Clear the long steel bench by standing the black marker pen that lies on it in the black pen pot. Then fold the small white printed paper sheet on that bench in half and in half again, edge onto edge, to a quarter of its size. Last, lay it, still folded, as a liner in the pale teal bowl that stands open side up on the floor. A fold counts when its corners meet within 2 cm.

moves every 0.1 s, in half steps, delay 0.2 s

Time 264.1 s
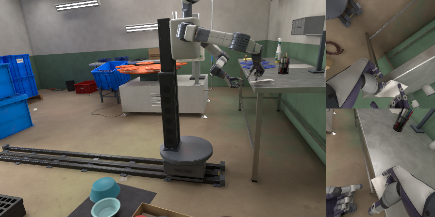C518 R655581635466594507581526553072t515488623i515606623m506544574r490540567l479539560e602513555 L641589645597500474501400503002t515466624i516440626m506456574r490460566l479461559e625548727

hold
R500494498
R500480502
R502468504
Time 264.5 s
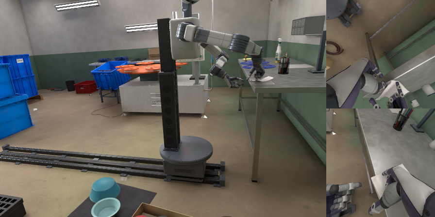C518 R655583634467594507581525554072t515488623i516606624m506544574r490540567l479539560e601515554 L641589645597500474501400503002t515466624i516440626m506456574r490460566l479461559e625548727

R502464506
R500474504i500502499
hold
hold
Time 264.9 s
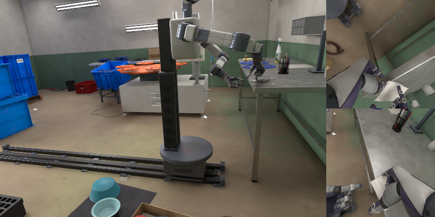C518 R655578635466594507581525553070t515488623i515603624m506544574r490540567l479539560e602512554 L641589645597500474501400503002t515466624i516440626m506456574r490460566l479461559e625548727

hold
hold
hold
hold
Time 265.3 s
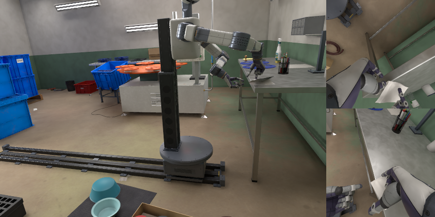C518 R655577635466594507581525553069t515488623i515601625m506544574r490540567l479539560e602512554 L641589645597500474501400503002t515466624i516440626m506456574r490460566l479461559e625548727

hold
hold
hold
hold
hold
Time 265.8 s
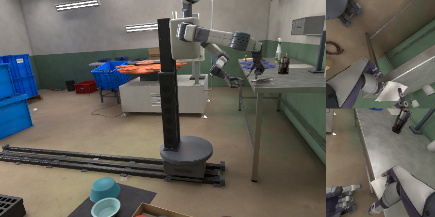C518 R655577635466594507581525553069t515488623i515601625m506544574r490540567l479539560e602512554 L641589645597500474501400503002t515466624i516440626m506456574r490460566l479461559e625548727

hold
hold
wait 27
R518502499e507498510
R534504498e513498519
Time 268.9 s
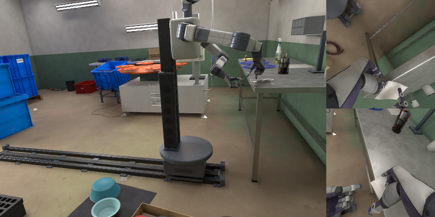C518 R655577635466594507581525553069t515488623i515601625m506544574r490540567l479539560e602512554 L641589645597500474501400503002t515466624i516440626m506456574r490460566l479461559e625548727

R542510496e515500523
R536518496
R520520493
R506522490
